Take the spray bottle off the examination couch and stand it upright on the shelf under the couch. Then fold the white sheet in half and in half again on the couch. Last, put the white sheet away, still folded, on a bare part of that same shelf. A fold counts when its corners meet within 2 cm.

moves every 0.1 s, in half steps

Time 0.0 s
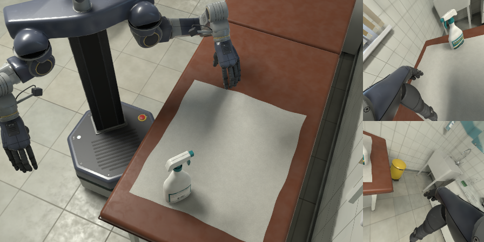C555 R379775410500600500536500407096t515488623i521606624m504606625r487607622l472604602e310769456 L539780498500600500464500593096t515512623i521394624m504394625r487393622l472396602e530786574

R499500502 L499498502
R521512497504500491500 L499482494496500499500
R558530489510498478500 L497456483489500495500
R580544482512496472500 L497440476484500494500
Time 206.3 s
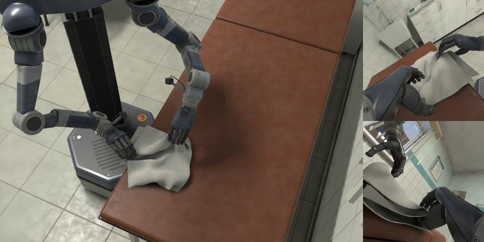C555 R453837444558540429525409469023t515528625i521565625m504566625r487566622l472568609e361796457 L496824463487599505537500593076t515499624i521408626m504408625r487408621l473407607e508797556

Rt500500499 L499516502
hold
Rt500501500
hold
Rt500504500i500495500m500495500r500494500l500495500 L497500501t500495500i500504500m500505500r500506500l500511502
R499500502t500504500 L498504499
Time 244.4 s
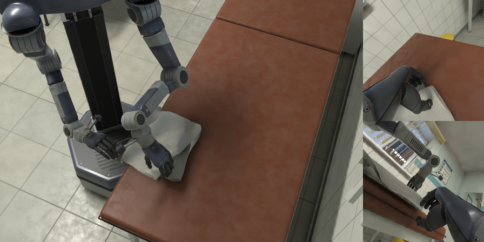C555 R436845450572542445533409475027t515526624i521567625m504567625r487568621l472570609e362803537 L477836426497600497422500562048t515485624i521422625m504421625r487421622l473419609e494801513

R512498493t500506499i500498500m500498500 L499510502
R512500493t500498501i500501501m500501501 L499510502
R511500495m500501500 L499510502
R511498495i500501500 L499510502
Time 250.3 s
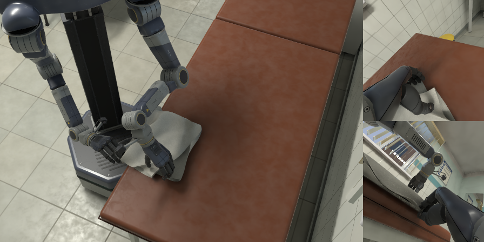C555 R442844446573540445532408476001t516537625i522554627m503552626r487548621l473549609e363806532 L478835426497600496422500563065t515493625i521414625m504413625r488414622l473411609e494801513

L503482499
L503484499
L503484499
L505482503
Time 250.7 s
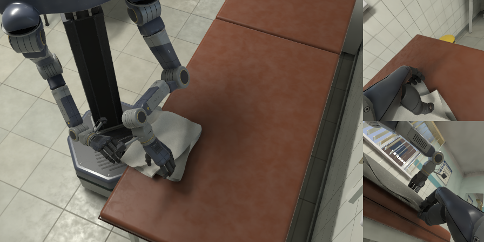C555 R442844446573540445532408476001t516537625i522554627m503552626r487548621l473549609e363806532 L479831425497600496422500563065t515493625i521414625m504413625r488414622l473411609e495800512

L511478512500498500500
L516478523500496500500e510502514
L520482531500494500500e510506521
L522488532500490500500e503508524
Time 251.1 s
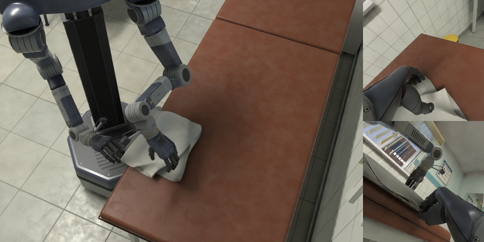C555 R442844446573540445532408476001t516537625i522554627m503552626r487548621l473549609e363806532 L483827430497600496420500560065t515493625i521414625m504413625r488414622l473411609e496801514

L518494527500490500500e498508521
L513500521500492500500e499506516
L505500511e500504507
hold
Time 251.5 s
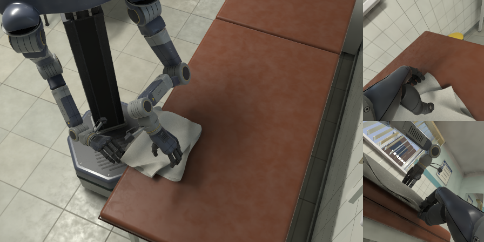C555 R442844446573540445532408476001t516537625i522554627m503552626r487547621l473549609e363806532 L485827434497600496417500556065t515493625i521414625m504413625r488414622l473411609e496802518

hold
hold
L483502489506508506500t500495500i500506500m500505500r500505500l500504500
L468504476509516511500
L461504472510518514500i500505500m500505500r500505500l500504500
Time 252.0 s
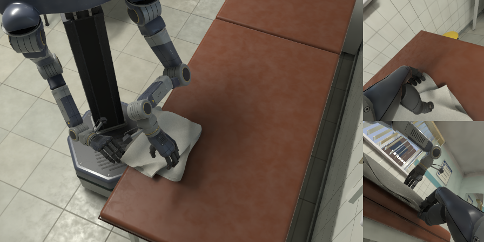C555 R442844446573540445532408476001t516537625i522554627m503552626r487547621l473549609e363806532 L481828431493600500421494560057t515490625i521418625m504417625r488417622l473415610e497801514

L460506473510518514500t500496500i500503500m500505500r500504500l500504500
L468514479508514513500t500496500
L481520485508510510500t500493499i500504500m500501500
L488524489507506507500t500498500i500501500m500501500
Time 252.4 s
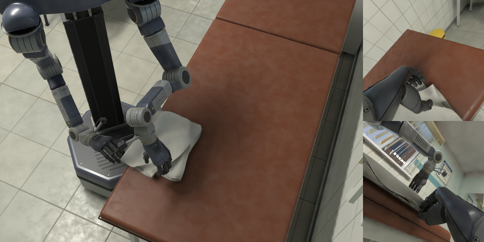C555 R442844446573540445532408476001t516537625i522554627m503552626r487547621l473549609e363806532 L474831427484598508429482568048t515485624i521422625m504421625r488421622l473419610e496798509

L490526493504504505500t500492499i500505500m500503500
L494526498501502503500t499502500i500499500m500501500
L496524502m500499500
L496522502
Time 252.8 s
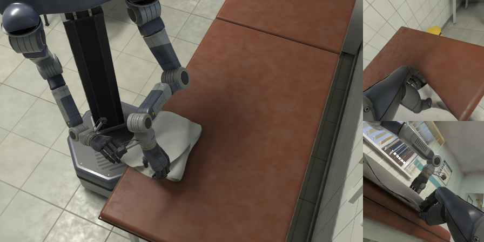C555 R442844446573540445532408476001t516537625i522554627m503552626r487547621l473549609e363806532 L473836426482598511430479569046t515483624i521423625m504423625r488421622l473419610e495799509

L496522502500500500500
L499514502
hold
hold
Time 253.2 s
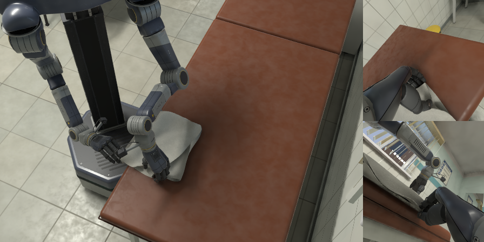C555 R442844446573540445532408476001t516537625i522554627m503552626r487547621l473549609e363806532 L472840426482598511430479569048t515485624i521422625m504421625r488421622l473419610e494800510

hold
L502498504t500495500i500505500m500505500r500505500l500503500
L506500506
L506500506i500505500m500505500r500505500l500503500e507498504
L504500505t500496500i500505500m500505500r500506500l500503500
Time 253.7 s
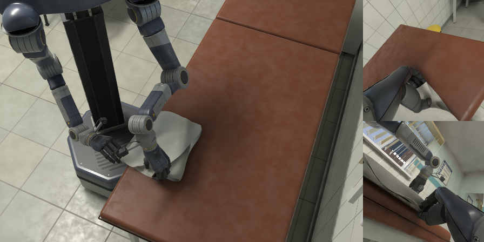C555 R442844446573540445532408476001t516537625i522554627m503552626r487547621l473549609e363806532 L473840427482598511430479569039t515481624i521427625m504426625r488426622l473422609e495800511

Li500505500m500504500r500506500l500503500
Lt500497500i500505500m500505500r500506500l500503500
Lt500496500i500505500m500504500r500506500l500504500
L500498500i500505500m500504500r500506500l500504500
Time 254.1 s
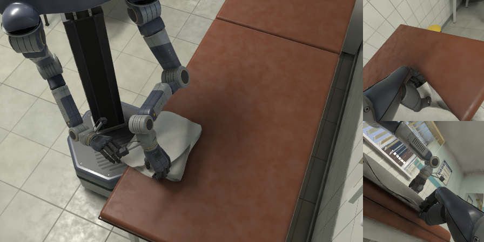C555 R442844446573540445532408476001t516537625i522554627m503552626r487547621l473549609e363806532 L473840427482598511430479569029t515477624i521433625m504432625r488434622l473426609e495800511

Lt500496500i500505500m500505500r500506500l500504500
Lt500496500i500505500r500506500l500504500
Lt500496500i500505500m500505500r500506500l500505500
Lt500496500i500505500m500505500r500506500l500505500
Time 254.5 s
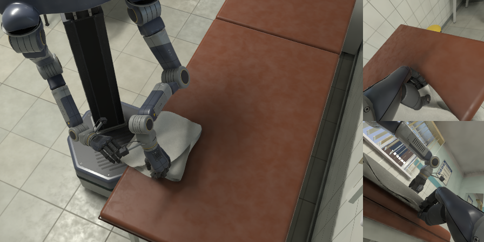C555 R442844446573540445532408476001t516537625i522554627m503552626r487547621l473549609e363806532 L474840427482598511430479569019t515472624i521439625m504438625r488441622l473431610e495800511

Lt500496500i500505500m500505500r500506499l500505500
Lt500496500i500505500m500505500r500506499l500506500
Lt500496500i500505500m500505500r500506500l500506500
Lt500495500i500506500m500505500l500506500
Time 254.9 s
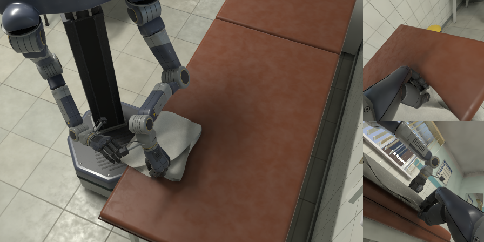C555 R442844446573540445532408476001t516537625i522554627m503552626r487547621l473549609e363806532 L474840427482598511430479569008t515468624i521445626m504444625r488449622l473439610e495800511

Lt500495500i500506499m500505500r500505500l500506500
Lt500495500i500507498m500505500l500506500
Lt500494500m500505500l500506500
Lt500493500m500505500l500506500
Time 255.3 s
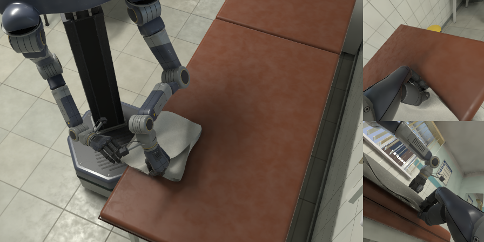C555 R442844446573540445532408476001t516537625i522554627m503552626r487547621l473549609e363806532 L474840427482598511430479569001t515465625i522450626m504449626r487453622l472446610e495800511

Lt501490497m500503498l500505499
Lt502476491i498512495m501507496
Lt504464483i497519491m501511494
Lt505461481i497521490m501512494
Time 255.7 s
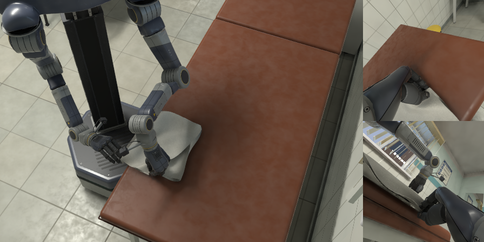C555 R442844446573540445532408476001t516537625i522554627m503552626r487547621l473549609e363806532 L474840427482598511430479569000t515464625i521450626m504450626r487453622l472451609e495800511

L502498501t505462481
L509490501498496499500
L517484500496494495500
L523484498496492495500
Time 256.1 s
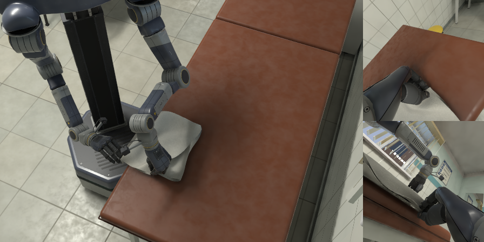C555 R442844446573540445532408476001t516537625i522554627m503552626r487547621l473549609e363806532 L476838427483598509428481567000t515464625i522450626m502451626r488453622l472451609e496800511

L526488498498490496500t505461481i497521490
L528490497498490496500
L528494497497490498500
L528496497497490498500
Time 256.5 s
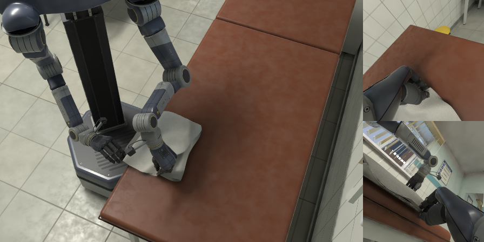C555 R442844446573540445532408476001t516537625i522554627m503552626r487547621l473549609e363806532 L482836426485599506423484562000t515464625i521450626m502451626r488453622l472451609e497799511

L528496497498490496500
hold
L504498501
hold
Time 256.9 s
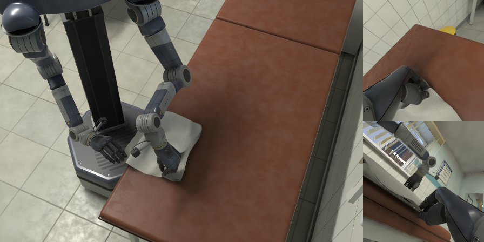C555 R442844446573540445532408476001t516537625i522554627m503552626r487547621l473549609e363806532 L486835425486599504420486559000t515464625i521450626m502451626r488453622l472451609e497799511

L499500502
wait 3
L497500501
hold
hold
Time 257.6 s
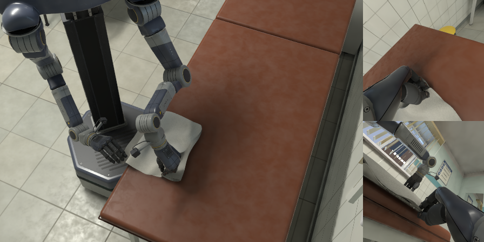C555 R442844446573540445532408476001t516537625i522554627m503552626r487547621l473549609e363806532 L485836425486599504420486559000t515464625i521450626m502451626r488453622l472451609e497799511

hold
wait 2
L508500498500498500500
L515500496
L518500495500496500500
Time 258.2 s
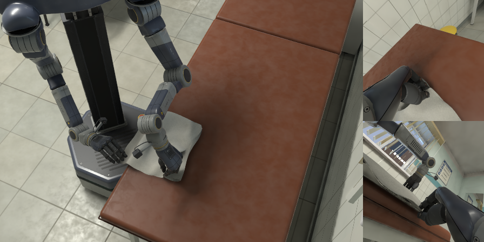C555 R442844446573540445532408476001t516537625i522554627m503552626r487547621l473549609e363806532 L488836424486599504420486558000t515464625i521450626m502451626r488453622l472451609e497799511

L518500495
L518500495500496500500
L519500496
L519500496498496499500
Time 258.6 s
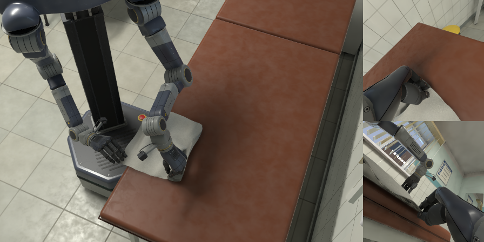C555 R442844446573540445532408476001t516537625i522554627m503552626r487547621l473549609e363806532 L492836423486599504418486556000t515464625i521450626m502451626r488453622l472451609e498798511

L517500497
L508498498500498500500
L503498499
hold
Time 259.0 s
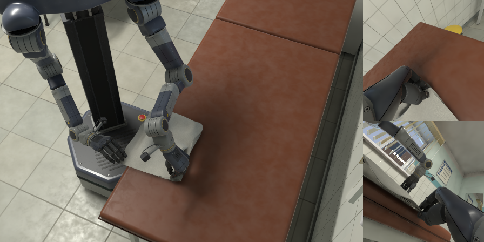C555 R442844446573540445532408476001t516537625i522554627m503552626r487547621l473549609e363806532 L493836423486599503417486554000t515464625i521450626m502451626r488453622l472451609e499798510

hold
hold
hold
hold
L500498500
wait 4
L504500501503500507500
L506502499508500513500
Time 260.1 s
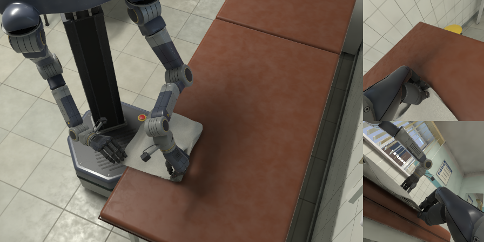C555 R442844446573540445532408476001t516537625i522554627m503552626r487547621l473549609e363806532 L494836422484599504418484554000t515464625i521450626m502451626r488453622l472451609e499798510

L507504497510502514500e513486485
L504502498510502514500
L503500499506500509500
hold
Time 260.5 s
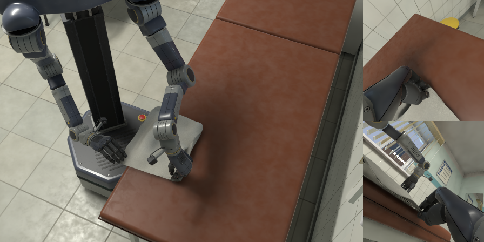C555 R442844446573540445532408476001t516537625i522554627m503552626r487547621l473549609e363806532 L494837422474596511420473553000t515464625i521450626m502451626r488453622l472451609e501795507

hold
Rt504537482i497478490m502488494r501497499l499501500
Rt502523490i498493497m501498497r500506501l497508502
Rt499494499i499513501m500514500r499523502l496521503
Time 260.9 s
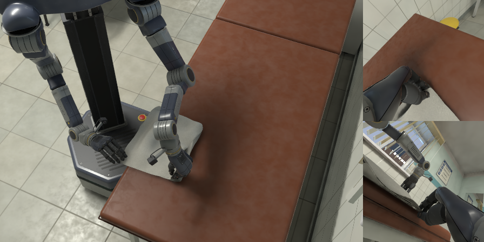C555 R442844446573540445532408476003t516538625i521556627m504555626r487551622l471554611e363806532 L494837422474596511420473553000t515464625i521450626m502451626r488453622l472451609e501795507

Rt499474499i500527499m500532500r499531502l500533500
Rt499469500i500527498m500527499r500528500
Rt500477500m500516499r502515498
Rt500491500i500507499m500505499r501508498l502507498
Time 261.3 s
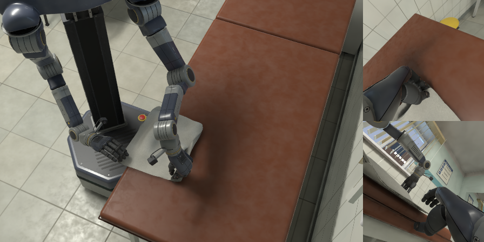C555 R443845446573541445533409475059t515510624i521584625m504583625r487582622l472584610e363806532 L495837422474596511420473553000t515464625i521450626m502451626r488453622l472451609e501795507

Rt500498500l501504499
hold
Rt500501500
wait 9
R492500504
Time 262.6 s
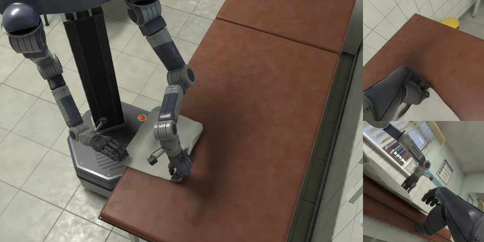C555 R442845446573541445533409475060t515509625i521585625m504585625r487585621l472587609e363806532 L494837422474596511420473553000t515464625i521450626m502451626r488453622l472451609e501795507

R483500508
R477500513497500498500
R473502515
R473508515496500495500
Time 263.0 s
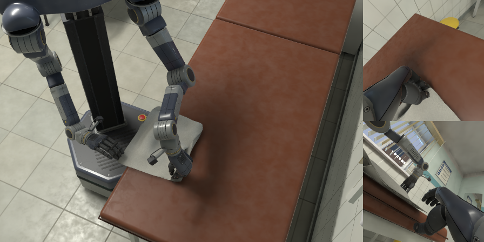C555 R437845449573539444531408476060t515509625i521585625m504585625r487585621l472587609e362805535 L494837422474596511420473553000t515464625i521450626m502451626r488453622l472451609e501795507

R473510515496500492500
R475510512494500491500
R483508510494500494500
R489506505498500496500
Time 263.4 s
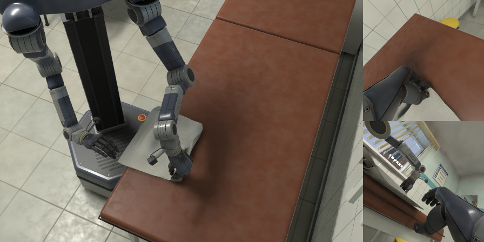C555 R433847452575533443526406480060t515509625i521585625m504585625r487585621l472587609e363805534 L494837422474596511420473553000t515464625i521450626m502451626r488453622l472451609e501795507

R496502502
hold
hold
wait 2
R490496493484500499500
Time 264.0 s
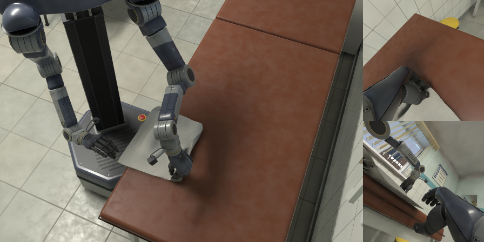C555 R432847451576532443526405481060t515509625i521585625m504585625r487585621l472587609e363805534 L494837422474596511420473553000t515464625i521450626m502451626r488453622l472451609e501795507

R480492484468502498500
R477490477463502497500
R480490477463502497500
R485488476462502499500
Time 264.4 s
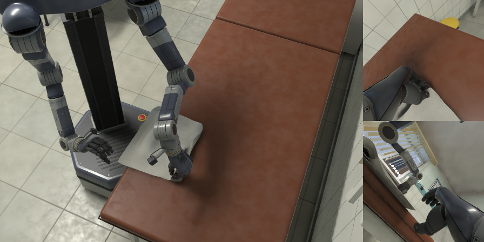C555 R428845446575513435524403508060t515509625i521585625m504585625r487585621l472587609e364809525 L494837422475596511420473553000t515464625i521450626m502451626r488453622l472451609e501795507

R489488473464504500500
R494488469464506500500
R498486467464506500500
R501486467466506501500
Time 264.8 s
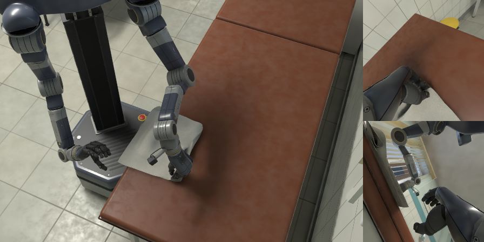C555 R427841439572494431525409534060t515509625i521585625m504585625r487585621l472587609e366811513 L494837422475596511420473553000t515464625i521450626m502451626r488453622l472451609e501795507

R501488469467508502500
R500492483480504501500
R499496494493500500500
hold
